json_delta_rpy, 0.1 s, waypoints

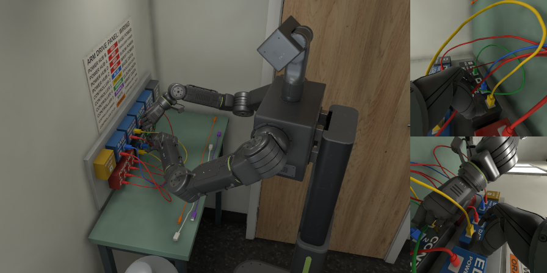R 649 -87 1072, 74 13 -66, -17 98 -1, 10, tips 15 23 90, 15 55 91, 5 37 58, -9 35 51, -18 34 46. L 637 -86 957, 74 12 -67, -16 99 0, 9, tips 14 -24 90, 14 -55 92, 5 -36 62, -8 -34 56, -18 -33 50. Base. Camera -73 1001 1975, 30 -74 -60, -93 -38 0

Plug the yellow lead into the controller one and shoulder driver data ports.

{"right": {"position": {"x": -19.6, "y": -51.8, "z": 5.2}, "rotation": {"roll": 0.1, "pitch": 1.1, "yaw": -6.3}, "thumb": {"thumb_x": 0.3, "thumb_y": 0.0, "thumb_z": 0.0}, "index": {"index_x": -0.1, "index_y": 0.0, "index_z": 0.0}, "middle": {"middle_x": 0.0, "middle_y": -0.2, "middle_z": 3.2}, "ring": {"ring_x": -0.1, "ring_y": 0.0, "ring_z": 1.7}, "little": {"little_x": 0.6, "little_y": 0.0, "little_z": 1.4}}, "left": {"position": {"x": -50.1, "y": 3.2, "z": 30.5}, "rotation": {"roll": -0.3, "pitch": 1.0, "yaw": 6.8}, "thumb": {"thumb_x": 0.0, "thumb_y": -0.1, "thumb_z": -0.1}, "index": {"index_x": -0.1, "index_y": -0.5, "index_z": -0.1}, "middle": {"middle_x": 0.0, "middle_y": 0.1, "middle_z": -0.1}, "ring": {"ring_x": 0.0, "ring_y": 0.0, "ring_z": -0.6}, "little": {"little_x": 0.2, "little_y": 0.0, "little_z": -0.3}}, "base": {"forward": 0.3, "left": 0.0, "turn_left": 0.0}}
